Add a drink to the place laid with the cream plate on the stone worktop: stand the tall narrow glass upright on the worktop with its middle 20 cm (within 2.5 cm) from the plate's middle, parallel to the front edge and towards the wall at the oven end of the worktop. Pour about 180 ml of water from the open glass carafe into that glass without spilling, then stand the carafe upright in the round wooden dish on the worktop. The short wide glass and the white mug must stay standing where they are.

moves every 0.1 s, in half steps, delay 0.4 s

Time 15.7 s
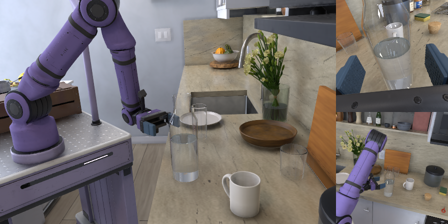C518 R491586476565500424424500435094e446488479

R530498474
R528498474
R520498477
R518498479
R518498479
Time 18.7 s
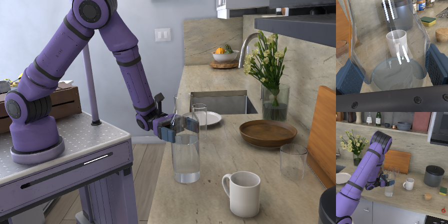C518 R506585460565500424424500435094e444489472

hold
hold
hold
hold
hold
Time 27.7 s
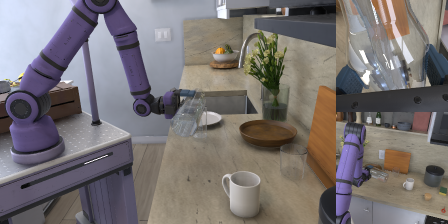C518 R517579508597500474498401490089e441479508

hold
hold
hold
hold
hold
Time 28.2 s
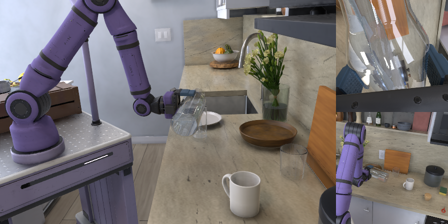C518 R517579508597500474498400491089e440479508

hold
hold
hold
hold
hold
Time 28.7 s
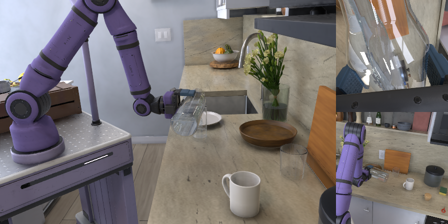C518 R517579508597500474498400491089e440479508

hold
hold
hold
hold
hold
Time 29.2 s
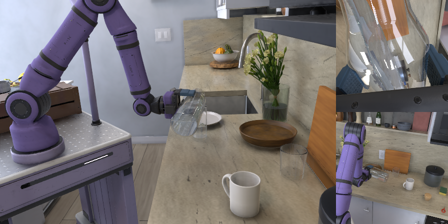C518 R517579508597500474498400491089e440479508

hold
hold
hold
hold
hold
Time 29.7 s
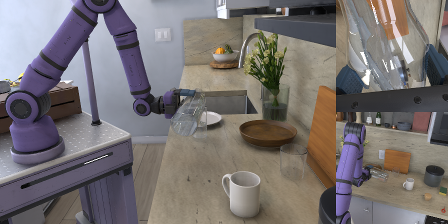C518 R517579508597500474498400491089e440479508

hold
hold
hold
hold
hold
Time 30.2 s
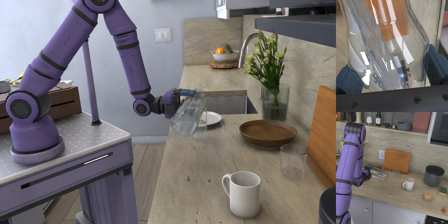C518 R517579508597500474498400491089e440479508

hold
R496500501503500499500
R496508499510500495500
R498512499517500493500
R497512501521500494500
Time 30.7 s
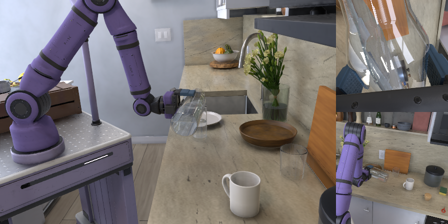C518 R517579508597500474498400491089e440479508

R497498501522500493500
R496484499522500493500
R498476499523500493500
R500474500523500493500
R508472503522498493500e485486488
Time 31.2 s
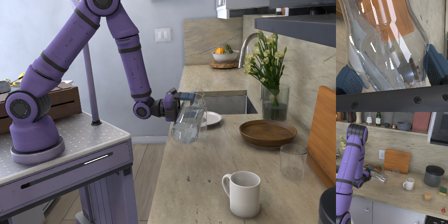C518 R517582508597500474493404473089e444482504

R515472505523496493500e487488489
R529470508525494496500e486488487
R540468512522492497500e488490485
R554464516522488497500e491494484
R561464519522486497500e495496484
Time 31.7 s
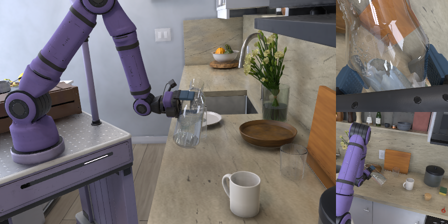C518 R518577508597501475487416447089e440478500

R562464521522486497500e499500485
R562462521522488497500e501504484
R565462520522486499500e504506482
R565462520522486499500e508510482
R564464522522486497500e512514483
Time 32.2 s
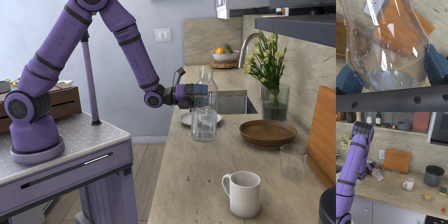C518 R533570511599502486491435425089e438477494

R567466521522486497500e517518481
R569470521522484499500e523526476
R573474523523482501500e528532474
R576482524522480503500e535542472
R584486527522478503500e543556466
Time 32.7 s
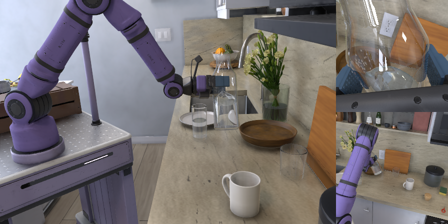C518 R553561517600502502502459409089e441481488

R583496529522476503500e552574448
R583502529521474505500e557604420
R581514523520476505500
R570526518518478502500
R542546514512486502500e543616449
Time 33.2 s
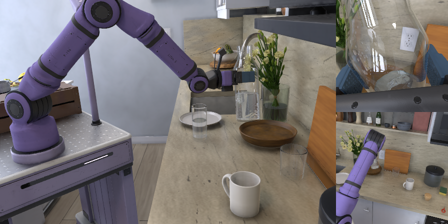C518 R574558524598502520520481404089e451495477

R516558503504494501500e528602450
R500546500e517580462
R497528503e509558474
R497508501e505530487
R497498501504500499500e503512497
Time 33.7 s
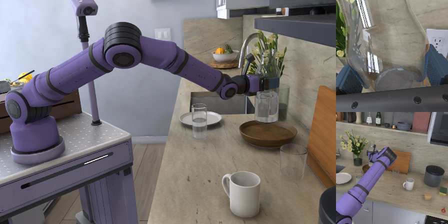C518 R592568528593502537537498407089e464525461

Re500504500
R496494501503500499500e500502500
Re500502500
R497492501501500498500
R497492501
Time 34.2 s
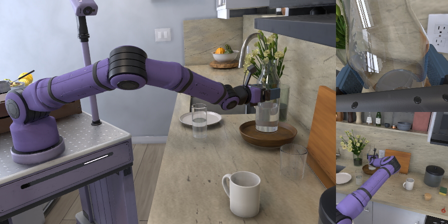C518 R592575529593501538538499407089e465532458

R496496501501500498500
R496500501
R497502501
R497502501503500499500
R497502501
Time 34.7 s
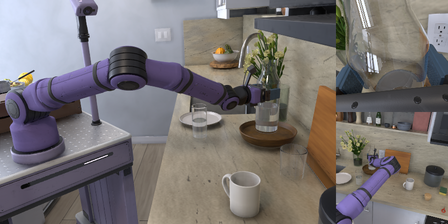C518 R592575529593501538538500407089e465533457

R496504499e501504503
R497502501
R497502501
R498504499
R496502499
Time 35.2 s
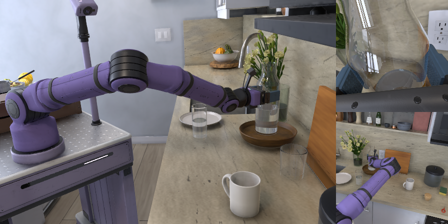C518 R592578529593500538538501407089e466535457

R497494501
hold
hold
hold
hold
